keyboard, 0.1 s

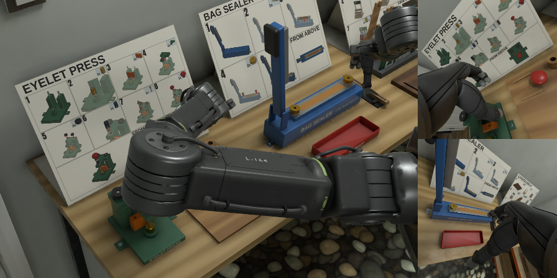R 339 660 909, 0 100 0, -5 0 100, 81, tips 13 -10 103, 18 89 104, 3 89 105, -11 90 102, -24 88 86. L -62 775 803, 0 100 -1, 74 -1 -67, 55, tips 12 -5 105, 20 -73 106, 6 -73 105, -8 -34 56, -18 -33 50. Base. Camera 939, 1 68 73, 100 -1 0

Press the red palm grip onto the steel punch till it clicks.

L> d5 f5 w10 middle 0 -1 0
